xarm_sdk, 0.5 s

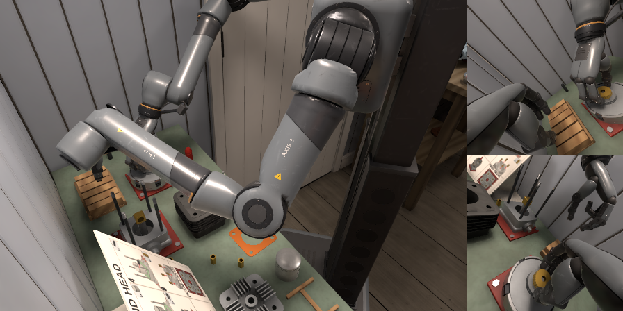R 542 141 76, 0 0 -100, 36 93 0, 34, tips 17 21 124, 26 72 125, 6 71 125, -13 40 67. L 600 280 159, 13 -11 -99, -75 65 -17, 30, tips 17 -24 123, 26 -70 125, 6 -70 124, -13 -40 67. Base. Camera 103 783 743, 20 -72 -66, -97 -25 -2
right.set_servo_cartesian([541.6, 140.6, 75.6, -179.9, 0.0, 159.1])
right.set_gripper_position(300)
right.move_thumb(16.5, 21.0, 123.9)
right.move_index(25.8, 71.5, 124.6)
right.move_middle(5.6, 71.2, 125.0)
right.move_ring(-13.1, 40.5, 66.6)
left.set_servo_cartesian([600.3, 279.9, 159.1, -170.3, 0.0, -130.9])
left.set_gripper_position(264)
left.move_thumb(16.5, -23.8, 123.2)
left.move_index(25.6, -70.2, 124.7)
left.move_middle(5.6, -70.0, 124.4)
left.move_ring(-13.1, -39.8, 66.6)
base.move(0.0, 0.0, 0.0)

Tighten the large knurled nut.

right.set_servo_cartesian([541.5, 140.6, 75.5, -179.9, 0.0, 159.1])
right.set_gripper_position(119)
right.move_thumb(18.4, 41.3, 119.1)
right.move_index(24.5, 61.4, 122.9)
right.move_middle(5.6, 60.0, 121.5)
right.move_ring(-13.1, 40.5, 64.6)
left.set_servo_cartesian([600.3, 279.8, 159.1, -170.3, 0.0, -130.9])
left.set_gripper_position(265)
left.move_thumb(16.6, -23.7, 123.2)
left.move_index(25.4, -70.3, 124.7)
left.move_ring(-13.6, -39.7, 66.7)
